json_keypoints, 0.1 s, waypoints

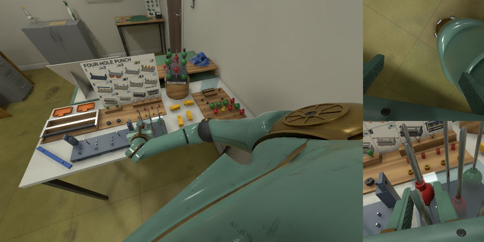R 551 -128 882, 82 -40 -40, -44 -90 0, 29. L 97 335 749, 0 0 -100, 0 -100 0, 110. Base. Head -38 51. Camera 109 -47 1418, 49 -39 -78, -62 -79 0
{"right": {"points": [452.6, -79.5, 930.0, 562.1, -105.3, 881.5, 540.6, -149.8, 881.8]}, "left": {"points": [97.0, 335.4, 869.4, 96.9, 270.4, 749.4, 96.9, 400.4, 749.4]}, "base": [0.0, 0.0, 0.000], "head": [-0.666, 0.892]}

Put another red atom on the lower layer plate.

{"right": {"points": [453.0, -79.7, 923.2, 565.6, -98.4, 874.2, 537.7, -156.5, 874.5]}, "left": {"points": [97.0, 335.6, 869.5, 96.9, 270.6, 749.5, 96.9, 400.6, 749.6]}, "base": [0.2, 0.3, 0.000], "head": [-0.664, 0.892]}
